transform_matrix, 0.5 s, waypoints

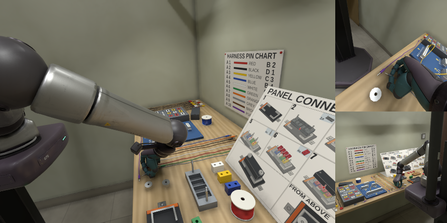R 444 -27 -6, -21 -8 -97, -39 92 1, 0, tips 18 40 104, 19 57 106, 6 45 62, -10 43 56, -22 42 51. Base. Camera 482 -495 405, 13 93 -35, 98 -18 -12
matrix: -0.897 -0.389 -0.208 0.444 -0.380 0.921 -0.082 -0.027 0.224 0.005 -0.975 -0.006; gripper: 0.000; thumb: 0.018 0.040 0.104; index: 0.019 0.057 0.106; middle: 0.006 0.045 0.062; ring: -0.010 0.043 0.056; little: -0.022 0.042 0.051
base: 0.000 0.000 0.000

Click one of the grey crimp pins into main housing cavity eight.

matrix: -0.898 -0.389 -0.207 0.444 -0.379 0.921 -0.084 -0.026 0.224 0.003 -0.975 0.019; thumb: 0.020 0.053 0.097; index: 0.022 0.043 0.096; middle: 0.007 0.044 0.063; ring: -0.011 0.043 0.056; little: -0.021 0.042 0.051
